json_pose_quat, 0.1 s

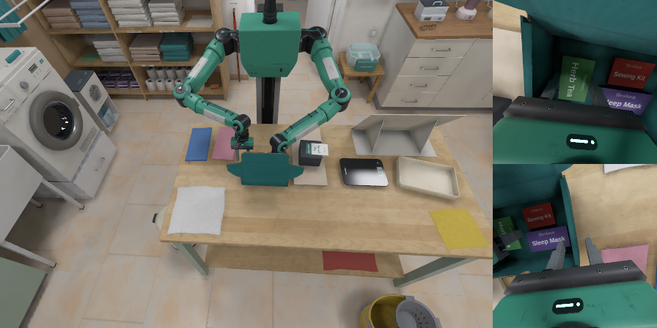R 667 -121 962, 26 0 -97, 0 -100 0, 40. L 708 59 898, 14 0 -99, 0 -100 0, 54. Base. Camera 1433 0 1988, -58 -8 -81, -7 100 -5
{"right": {"position": [0.667, -0.121, 0.962], "rotation": [0.001, 0.991, 0.000, 0.131], "gripper": 0.040}, "left": {"position": [0.708, 0.059, 0.898], "rotation": [0.001, 0.998, -0.002, 0.071], "gripper": 0.054}, "base": [0.000, 0.000, 0.000]}

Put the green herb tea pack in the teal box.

{"right": {"position": [0.669, -0.121, 0.957]}, "left": {"rotation": [0.001, 0.997, -0.002, 0.071], "gripper": 0.049}}
